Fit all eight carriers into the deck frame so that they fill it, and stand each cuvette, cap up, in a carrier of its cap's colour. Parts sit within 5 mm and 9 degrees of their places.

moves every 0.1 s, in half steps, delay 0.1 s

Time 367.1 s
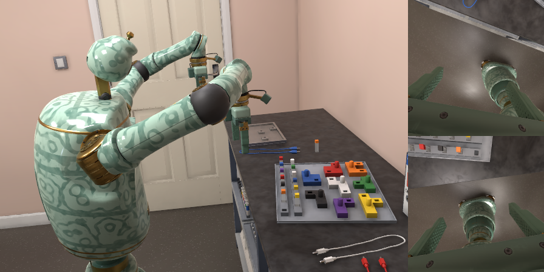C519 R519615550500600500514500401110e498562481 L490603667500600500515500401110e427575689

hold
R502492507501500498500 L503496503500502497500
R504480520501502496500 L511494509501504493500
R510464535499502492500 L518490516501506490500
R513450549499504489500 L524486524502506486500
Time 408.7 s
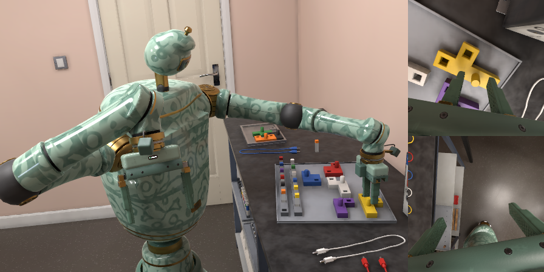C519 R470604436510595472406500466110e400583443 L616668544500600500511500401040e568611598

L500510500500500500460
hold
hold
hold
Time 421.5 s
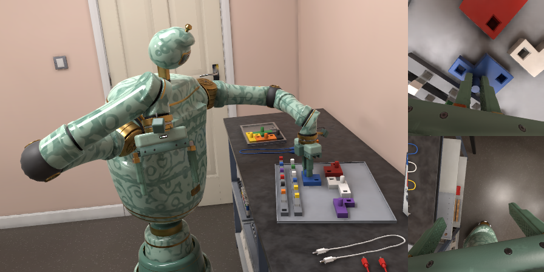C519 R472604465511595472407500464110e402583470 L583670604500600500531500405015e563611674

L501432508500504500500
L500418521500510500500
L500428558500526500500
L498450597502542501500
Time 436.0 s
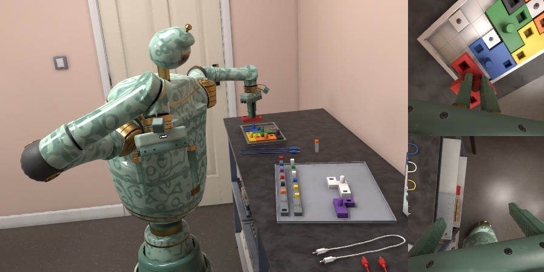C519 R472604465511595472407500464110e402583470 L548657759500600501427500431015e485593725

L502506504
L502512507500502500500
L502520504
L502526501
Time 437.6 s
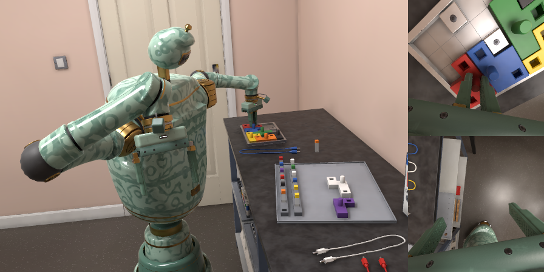C519 R472604465511595472407500464110e402583470 L548669759499600501427500432015e487598725

L499502502500500500516
hold
L500500500
hold
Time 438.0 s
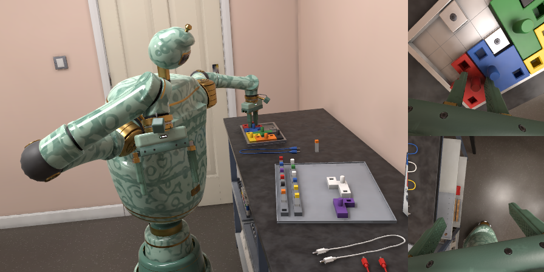C519 R472604465511595472407500464110e402583470 L548670759499600501427500432031e487598725

L500484500
L500458500e489486498
L504438483e487476499
L512432452500504500500
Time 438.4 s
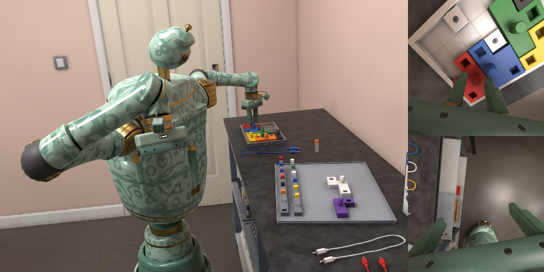C519 R472604465511595472407500464110e402583470 L549662758500600501427500432031e486595725

L525444419500506500509
L536468391497508500500
L541488377497508500500e514482499
L542498369497510500500e527488500
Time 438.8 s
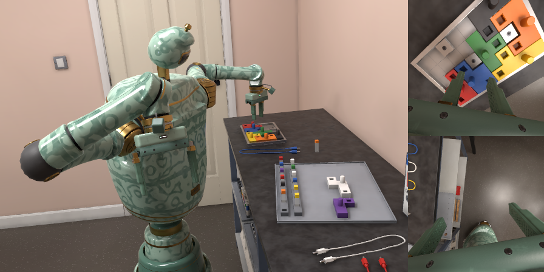C519 R472604465511595472407500464110e402583470 L557654735500600501423501436040e486588724

L540500368499510502500e540490500
L542500367499508502500e550492501
L542500369497508500500
L542500369497508500500
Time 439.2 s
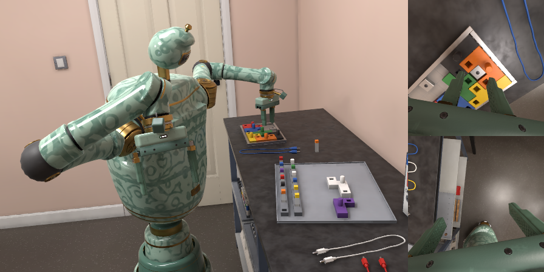C519 R472604465511595472407500464110e402583470 L565654711500600501420501441040e495586724

L540500371497508500500
L542500369497506500500e591516484
L542500372499506502500
L543500371500506500500
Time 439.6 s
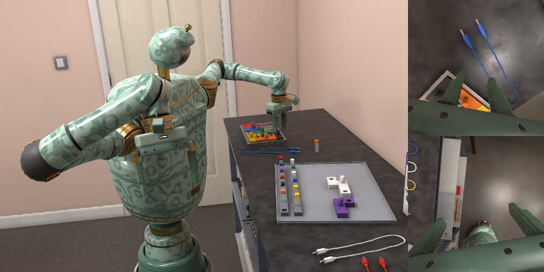C519 R472604465511595472407500464110e402583470 L575654684500600501417500445040e514589721

L542500372498506499500
L541498374498506499500
L541498374498506499500
L541498374500504500500
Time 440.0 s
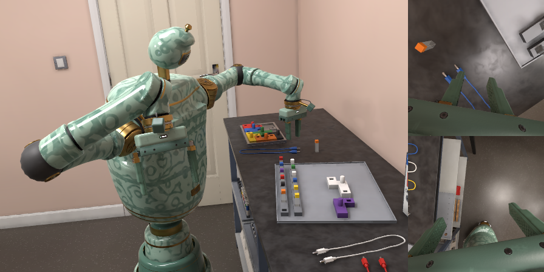C519 R472604465511595472407500464110e402583470 L584654658500600501415500448040e536595711

L542500372500504500500
L542500372498504499500e588526407
L542498372498504499500
L545496372498504499500
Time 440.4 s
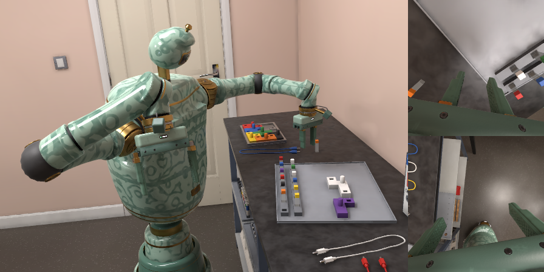C519 R472604465511595472407500464110e402583470 L593654631500600500413500450040e555602692

L543500374498504499500
L542500375
L541500379500502497500
L539502388
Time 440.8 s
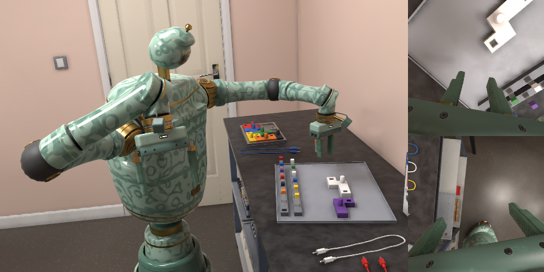C519 R472604465511595472407500464110e402583470 L602654604499600500412499452040e567604667

L534510403
L529522424498502499500
L519530450
L512530474
